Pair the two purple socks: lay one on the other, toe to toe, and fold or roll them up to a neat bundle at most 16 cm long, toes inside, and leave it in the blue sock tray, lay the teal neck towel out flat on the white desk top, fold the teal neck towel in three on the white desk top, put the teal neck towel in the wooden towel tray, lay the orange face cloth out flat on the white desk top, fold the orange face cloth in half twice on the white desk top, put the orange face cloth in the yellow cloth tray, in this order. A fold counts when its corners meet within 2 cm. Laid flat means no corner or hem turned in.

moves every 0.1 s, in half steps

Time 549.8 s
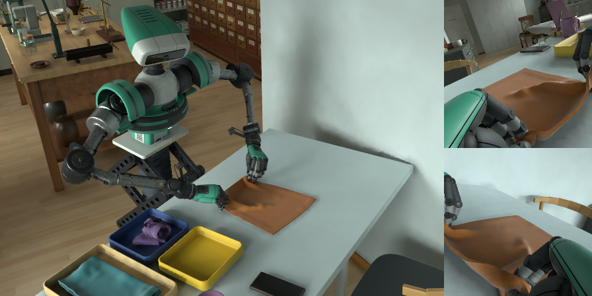C528 R483763629537585538593466486000t515545622i519557626m504556625r488551621l472552610e369696592 L514763671475585454460534585000t517456623i523444626m503448624r488452622l472450609e512697790

hold
hold
hold
R504484497493504501500 L503484495503498493500
R508472493486506502500 L507470490506494487500
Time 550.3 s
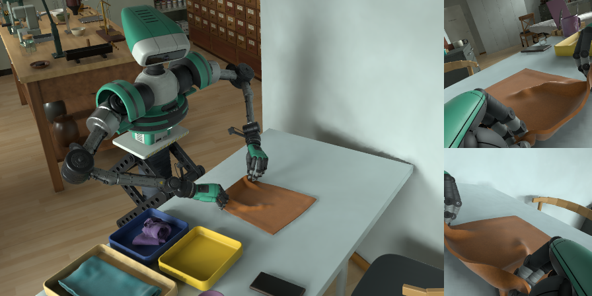C528 R483761628537586534593466486000t515545622i519557626m504556625r488551621l472552610e369696592 L514761670478586455460534585000t517456623i523444626m503448624r488452622l472450609e512697791

R511464492483508503500 L510462489507492486500
R513462491484508501500 L512462490507490486500
R514462494486508502500 L512462488507490486500
R514464494486508502500 L512464488507492486500
R515464492486508502500 L513464486506492487500
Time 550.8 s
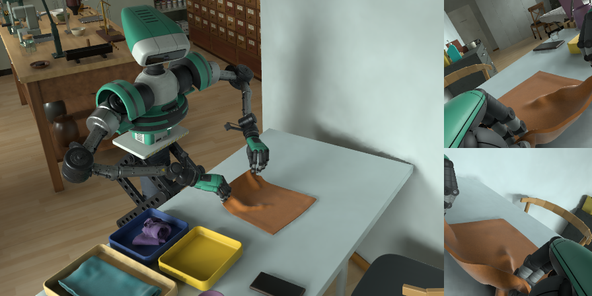C528 R486752626537591520593466484000t515545622i519557626m504556625r488551621l472552610e369694591 L518752668492591459458534584000t517456623i523444626m503448624r488452622l472450609e511698791

R514466489486508502500 L513464486506492487500
R514466489486508502500 L511464486506492487500
R513468491486506502500 L512466484506494487500
R518466491488506503500 L515466483505494489500
R519466489488506503500 L516468485505494489500
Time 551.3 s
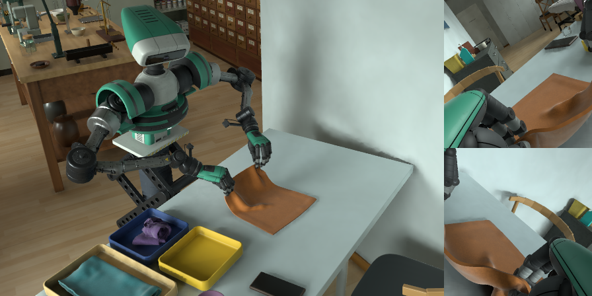C528 R490744623536593507592466482000t515545622i519557626m504556625r488551621l472552610e373693590 L522744664503593464456534583000t517456623i523444626m503447625r488452622l472450609e513700787

R519466489488506503500 L517468484505494489500
R517468488488506503500 L517468484505494489500
R520466487490506502500 L518468482505494489500
R521464484490506502500 L518468482505494489500
R521466484490506502500 L518468482506494492500
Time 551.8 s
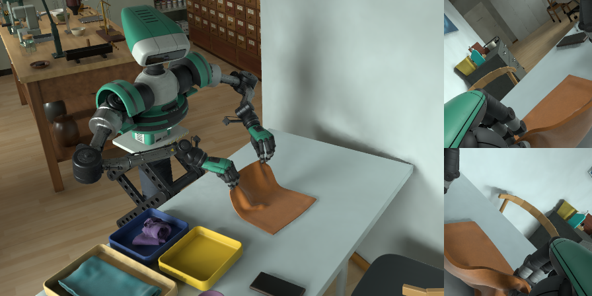C528 R495736619534594497592466481000t515545622i519557626m504556625r488551621l472552610e378693589 L527736660514594468455534582000t517456623i523444626m503447625r488452622l472450609e516703781

R519470483490506502500 L517470484506494492500
R512482488 L512480490
hold
R500498500
hold
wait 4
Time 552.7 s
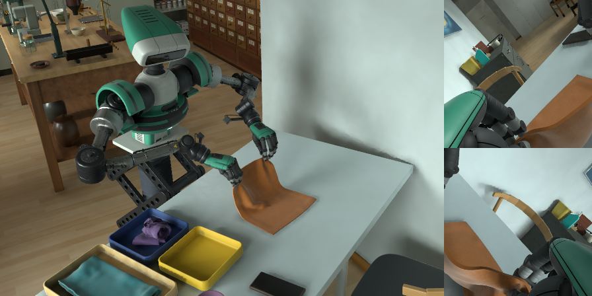C528 R497733617533594493592466480000t515545622i519557626m504556625r488551621l472552610e382693588 L529733658517594471454534582000t517456623i523444626m503447625r488452622l472450609e518704777

R496504505 L496504505498500499500
R493508510498502499500 L492510507
R489512513 L488514510498498499500
R489514513496502498500 L490514511
R488514512 L489516513499498497500
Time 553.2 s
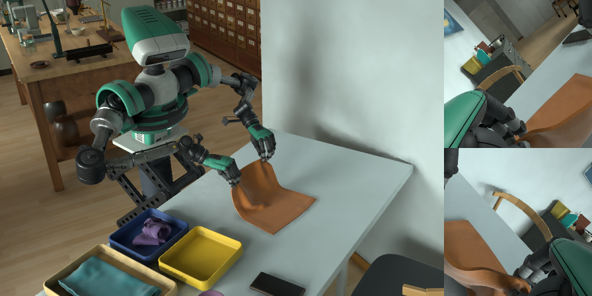C528 R496735619534594491591465479000t515545622i519557626m504556625r488551621l472552610e381694588 L527735660518594470454535581000t517456623i523444626m503447625r488452622l472450609e517704779

R489516514499502497500 L489516513497500496500
R489516513499502497500 L489516514497498496500
R489520514497502496500 L490516515497498496500
R486520515497502496500 L488520516497498496500
R484522519497504496500 L485522517497498496500
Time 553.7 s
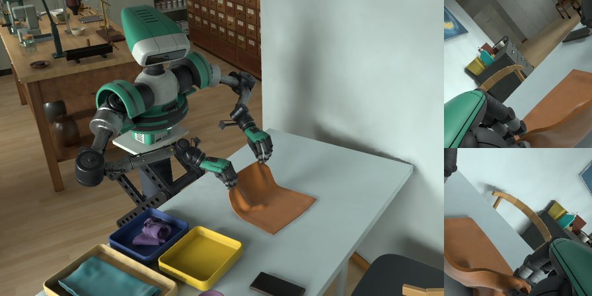C528 R493740622536593489590462478000t515545622i519557626m504556625r488551621l472552610e379697590 L525740663521592468454538580000t517456623i523444626m503447625r488452622l472450609e514704784

R484522519495504496500 L486524520497498496500
R485524522495502496500 L486524520497498496500
R485526522495502496500 L486524520498498495500
R485526522495502496500e498512508 L484524519498498495500
R486524520497502496500 L487524518498498495500
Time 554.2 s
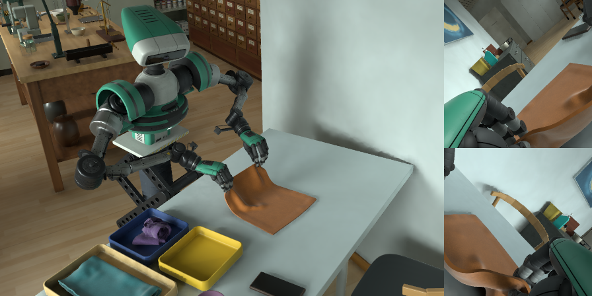C528 R489746627539591485588458477000t515545622i519557626m504556625r488551621l472552610e378702592 L521746668525591466454542578000t517456623i523444626m503447625r488452622l472450609e510705788

R486522520497502496500 L488522516495498496500
R485522517497502496500 L489522517
R487518518 L489520517496498498500
R488516516500502496500 L489518517496498498500
R488516516500502496500 L489518514496498498500
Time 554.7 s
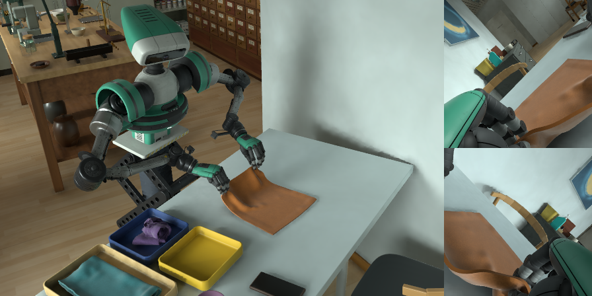C528 R486751631542589483586455477000t515545622i519557626m504556625r488551621l472552610e377705594 L519751672528589464454546576000t517456623i523444626m503447625r488452622l472450609e507704792

R488516516 L489514514496498498500
R490514515499500497500 L489514513
R490514515499500497500 L489514513496500498500
R491512514500502496500 L490512511
R494508508499502497500 L494506508
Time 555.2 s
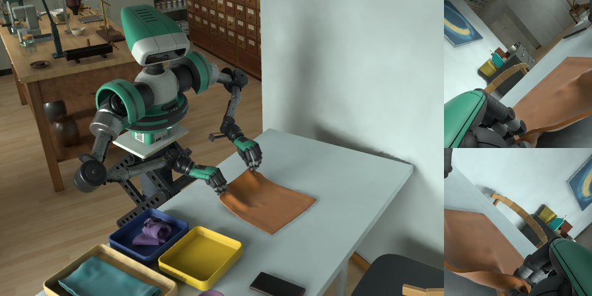C528 R484754635545588482585452476000t515545622i519557626m504556625r488551621l472552610e376708596 L516755675529587461454548574000t517456623i523444626m503447625r488452622l472450609e505704794

R496502503 L498502504
hold
L500500500500498500500
hold
hold
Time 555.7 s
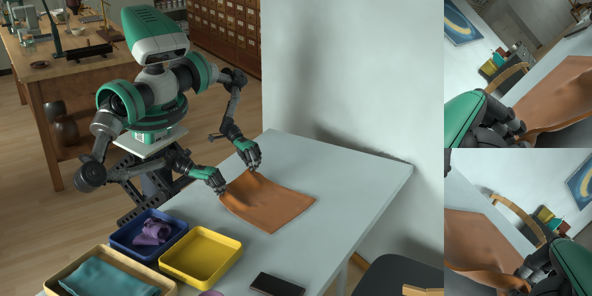C528 R483755636545587481584452476000t515545622i519557626m504556625r488551621l472552610e376709596 L516755676530587462453548574000t517456623i523444626m503447625r488452622l472450609e504704795

hold
R499502502t503518492i501485494m501494497r500501500l500501500 L500500500501500498500t501480491i497516494m501505498r500499500
R497502501t502507497i501491497m501497498r500504500l500504500 L502500501t499490496i497509496m501502499r500496500l500496500
R495502502501500503500t500490502i501503500m500506500r500508500l500511500 L501502503502500501500t498508501i498497499m501493500r500491500l499490500
R493500501i500501500m500502500l500505500 L499500506504500502500t498507501i499500499m501496500l501495499
R493500501504498506500t499484502i500507499m500508500r500509500l499510500 L498498508505502504500t499514502i499495499m501490501r500493499l500491500
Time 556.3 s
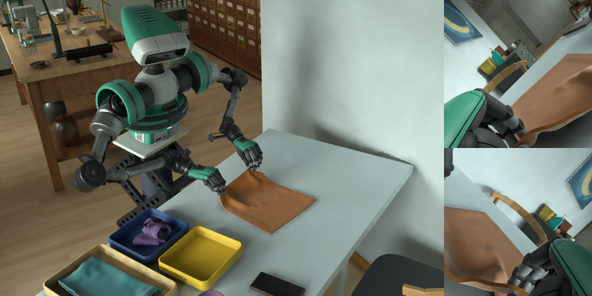C528 R482755636544588482585453476006t515537624i521559626m504559625r488558621l472560610e375708596 L516755677530588463453547575004t515461623i521442626m504443625r488444622l472443609e504704795

R491500500505496509500t500492502i500503500m500502501r500504500l500503500 L497498510506504505500t499509501i499498499m500494501r500495500l500495500
R489498499507496512500t500491501i500507500m500507500r500508500l501507500 L497498510509504509500t500509501i499491499m500489501r500491500l499490500
R487498500509494513500t500498500i500502500m500502500r500503500l501503499 L497498512512506512500t500502500i500496499m500494500r500495501l500496500
R487496500511494514500t500494500i500507500m500507500r500508500l500508500 L497498512513506515500t500506500i500492500m500492500r500491500l500492500
R487498498510494516500t500499500i500501500m500501500r500501500l500502500 L497498512511506514500t500503500i500498501m500499500r500496500l501497500
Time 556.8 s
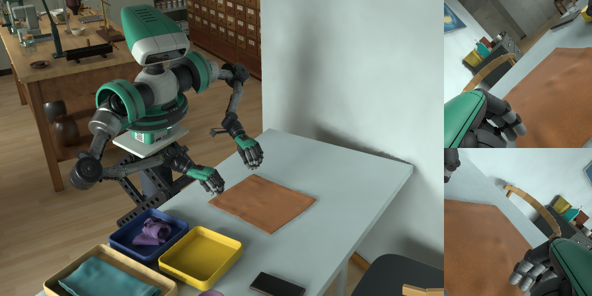C528 R479755636534593490591464477024t515527625i521567625m504567625r487567621l473569609e374704594 L515755679519593470453536581025t515472624i521433625m504431625r488434622l472432609e507698796

R489496499509494513500t500494500i500506500m500506500r500506500l500506500 L497498510511506514500t500508500i500494501m500495500r500492500l500492500
R490496497509492513500t500499500i500501500m500501500r500501500l500501500 L499498511509506513500t500503500i500498500m500499500r500497500l500497500
R490494497510492512500t500493500i500507500m500507500r500507500l500507500 L501496512509508513500t500508500i500493500m500494500r500492500l500492500
R491494496512494512500t500499500i500501500m500501500r500502500l500501500 L501492512509508513500t500502500i500499500m500499500r500498500l500498500
R491492496510494512500t500493500i500506500m500506500r500507500l500506500 L504490511509506513500t500507500i500494500m500494500r500493500l500493500
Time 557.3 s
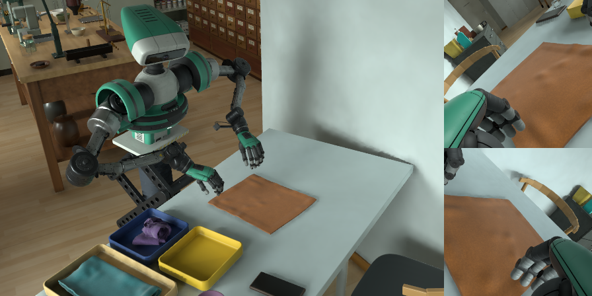C528 R476754636524597500595477480035t515522625i521572625m504572625r487572621l473574609e372698592 L514754682507597477454524586037t515479624i521427625m504427625r488426622l472425609e509692797

R492490494510494512500t500494500i500505500m500505500r500505500l500505500 L505490509507506512500r500496500
R493488492509494509500 L505490507506504512500l500496500
R494488490509496509500 L505488507506504512500
R494486488509498509500 L507484508506502510500
R497480488507500508500 L512480508505500509500
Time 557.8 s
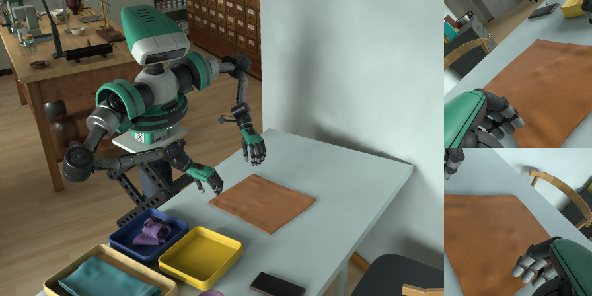C528 R474751634516598509597486482046t515516625i521577625m504577625r487577621l473579610e370693591 L515751685497598482455515588045t515483624i521423625m504423625r488423622l472420609e509687797

R499474484508502506500 L515474505505498509500
R502468481506504505500 L520470501503498508500
R507464477506504505500 L521464497503496508500
R508460475506506505500 L525460499503494508500
R509456471506506505500 L528454498504494506500
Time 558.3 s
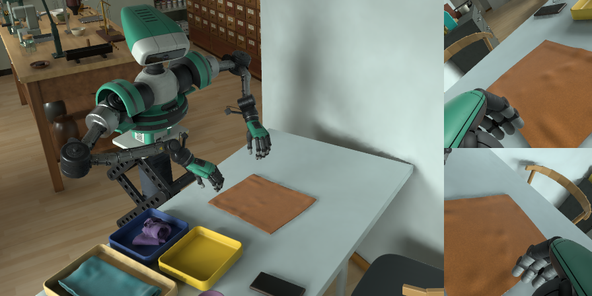C528 R475744629512598513597491478046t515516625i521577625m504577625r487577621l473579610e369688590 L520744685491598484452509587045t515483624i521423625m504423625r488423622l472420609e510683797

R510458474505508504500 L529456496502494505500
R509472482 L520470496
hold
L500498500500498500500
hold
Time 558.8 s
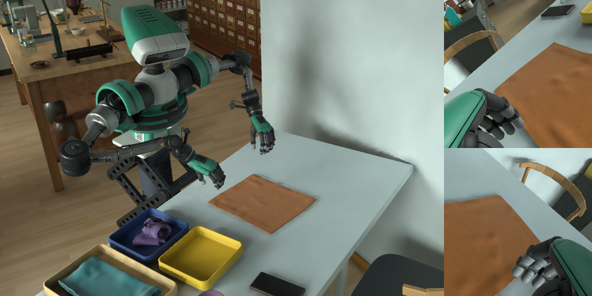C528 R476738626511598515596493475046t515516625i521577625m504577625r487577621l473579610e370686589 L523738684489598485449507585045t515483624i521423625m504423625r488423622l472420609e511682797

hold
hold
R523498485502506501500 L521502475502496501500
R548498470501514503500e547512490 L541502451504494500500e532564449
R563502462500518504500 L553504437506492501500
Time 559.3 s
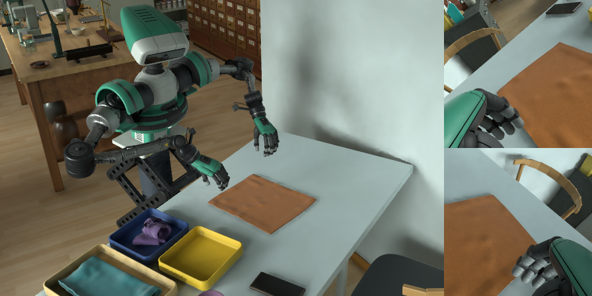C528 R482738622511598515595494469046t515516625i521577625m504577625r487577621l473579610e374688589 L528738678489598486446506584045t515483624i521423625m504423625r488423622l472420609e513688792

R562506463497518505500 L555506438506490501500
R558506464498516504500 L550506442504490500500
R555504464498516504500 L547504445504492500500
R554506466500516504500 L545506448504492500500
R556508467500516504500 L546508447503492499500
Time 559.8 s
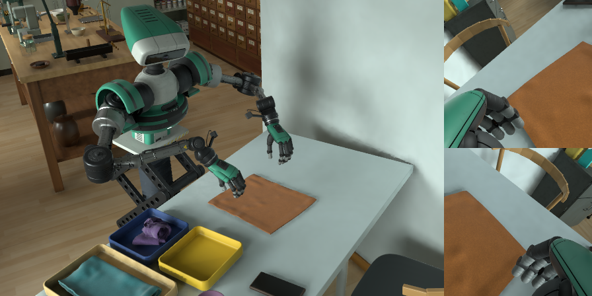C528 R496740613508599513590499456046t515516625i521577625m504577625r487577621l473579610e389692587 L541740664489599490440501580045t515483624i521423625m504423625r488423622l472420609e520701775

R554510466499516502500 L545510448503492499500
R551508467499514502500 L543508448503492499500
R549508468499514502500e548504506 L541510449504492500500
R548510470501514503500 L541512447504492500500
R551514469501516503500 L545514444503492499500
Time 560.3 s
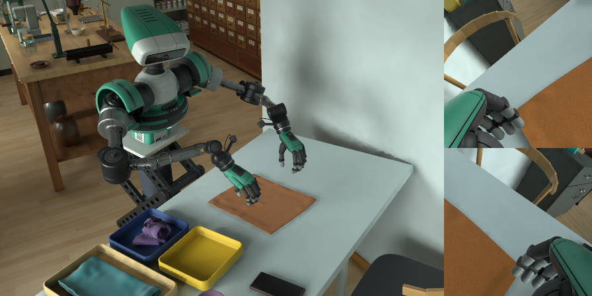C528 R508742606507599513584501446046t515516625i521577625m504577625r487577621l473579610e401695589 L550742653488599493436498576045t515483624i521423625m504423625r488423622l472420609e523706758

R551518469500516504500 L546518442502492501500
R552518470498514504500 L545520444502494501500e505498431
R550520471499514502500 L543520448503494499500
R547524472501512503500 L538522454503494499500
R542524474501512503500 L534524461503494499500
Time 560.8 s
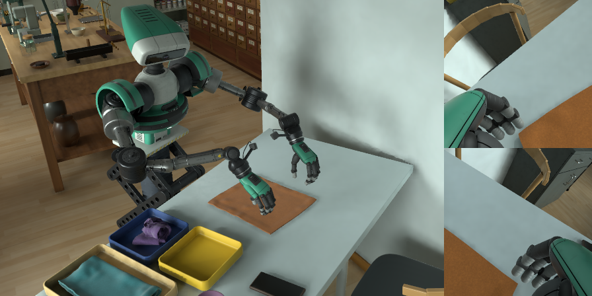C528 R522748598505599513576505436046t515516625i521577625m504577625r487577621l473579610e414697593 L562748638487599495431495572045t515483624i521423625m504423625r488423622l472420609e524706740

R535524479500510500500 L528526469500494500500
R526524484498508499500 L524526478500494500500
R519526489 L516526485
R514526494500504500500 L512526490499496497500
R509528495e513504506 L508528493
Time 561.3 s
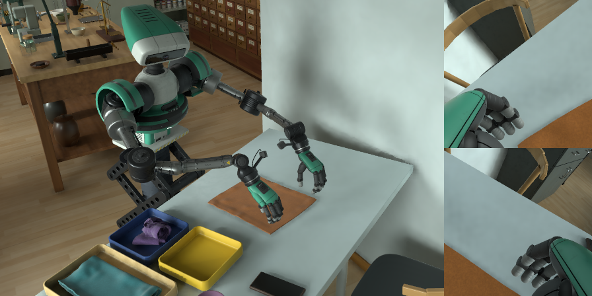C528 R527755594505599513573506432046t515516625i521577625m504577625r487577621l473579610e421700596 L567755633488599495429495570045t515483624i521423625m504423625r488423622l472420609e522706731

R506528496 L506530496
R504518497 L504520497500498500500
hold
R500498500498502499500
R499498502
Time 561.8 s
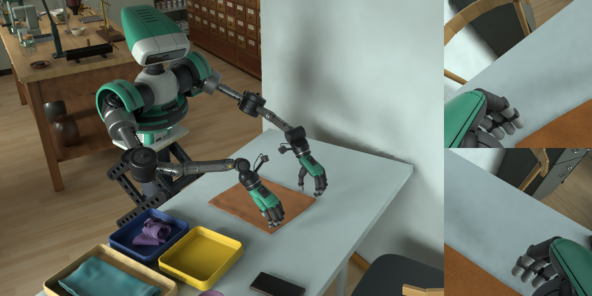C528 R528758594505599513572505431046t515516625i521577625m504577625r487577621l473579610e423700597 L567758633488599495428495569045t515483624i521423625m504423625r488423622l472420609e521708730

hold
hold
R498508499 L500506500
R494516499500502500500 L497512501500498500500
R494522499 L497518501500496500500
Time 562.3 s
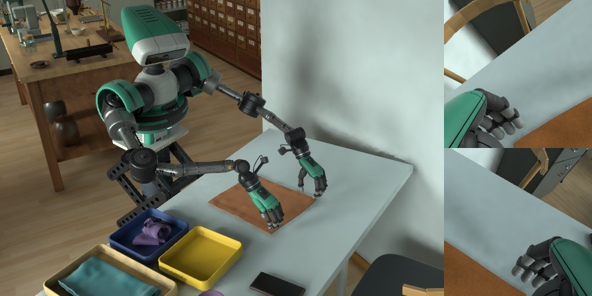C528 R527760594505599512572505430046t515516625i521577625m504577625r487577621l473579610e422701597 L567760633488599495427495568045t515483624i521423625m504423625r488423622l472420609e521708730

R496520498500504500500 L500518500
R498520499 L500520500500498500500
R496520498 L500518500500498500500
R496514498500502500500 L497512501
hold
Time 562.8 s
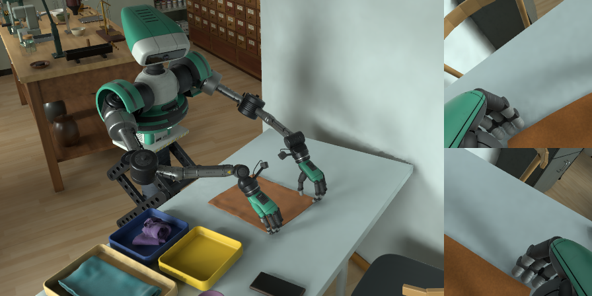C528 R527765593505599512570505429046t515516625i521577625m504577625r487577621l473579610e422703598 L567764633488599495426495567045t515483624i521423625m504423625r488423622l472420609e520710729

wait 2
R499500502 L500500500
R501504503 L500504500500498500500
R500506504499500502500 L499506497
R500506504 L499506497
R501506503 L498506499
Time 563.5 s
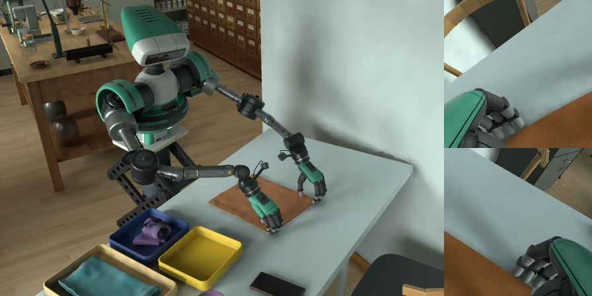C528 R527766594505599512570505429046t515516625i521577625m504577625r487577621l473579610e423703599 L567765633488599495425495566045t515483624i521423625m504423625r488423622l472420609e520710729

R501506503 L500506500
R501506503 L500506500
R499506502 L500506500
hold
hold
